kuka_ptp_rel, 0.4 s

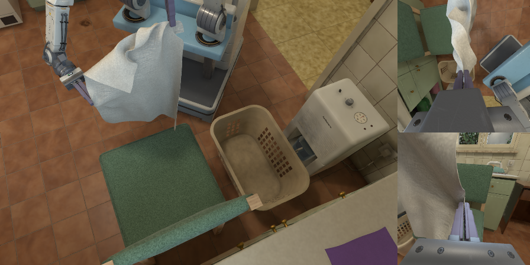R joints 14 43 104 -82 -79 -146, 813 -77 796, 45 89 -9, 89 -46 -2, 2. L joints -10 2 66 -7 108 -37, 602 155 1059, 10 10 -99, -70 -70 -14, 2. Torso joints 429. Camera 1167 431 1606, -42 -12 -90, -36 93 4

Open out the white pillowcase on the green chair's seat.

R: GRIP(0.2)
L: PTP_REL {A1 0.13, A2 -0.15, A3 0.08, A4 0.18, A5 -0.09, A6 0.18}
L: GRIP(0.0)
